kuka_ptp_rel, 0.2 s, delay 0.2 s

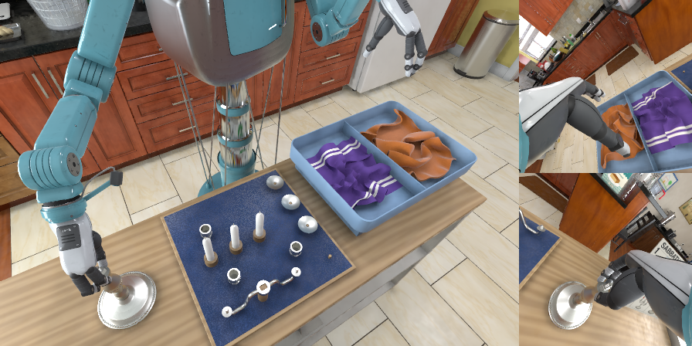R joints -9 33 35 85 34 -58 -3, 336 -619 159, 0 0 -100, 87 -50 0, 19, tips 13 30 124, 24 63 126, 6 65 125. L joints 30 1 -21 123 -3 -114 20, 448 126 372, 0 0 -100, -100 0 0, 96, tips 15 12 123, 21 -106 124, 4 -106 125. Torso joints 479. Base. Camera 702 -559 713, -46 46 -75, 69 72 2

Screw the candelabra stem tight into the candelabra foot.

R: PTP_REL {A1 9.20, A2 -5.57, A3 0.08, A4 -3.01, A5 -21.14, A6 -8.86, A7 20.22}
R: GRIP(4.2)
R: SET_thumb({thumb_x -0.6, thumb_y -4.6, thumb_z 3.9})
R: SET_index({index_x 0.4, index_y 2.7, index_z 2.2})
R: SET_middle({middle_x 0.0, middle_y 2.2, middle_z 2.1})
L: PTP_REL {A1 -0.02, A2 -0.01, A3 -0.05, A4 0.10, A5 -0.04, A6 -0.07, A7 0.02}
